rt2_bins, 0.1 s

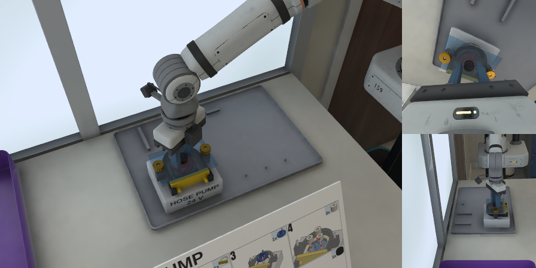R 747 -22 102, 0 0 -100, -88 -47 0, 33. Camera 926 492 794, -26 -60 -75, -91 41 -1

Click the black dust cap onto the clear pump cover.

0 127 128 133 128 128 128 179
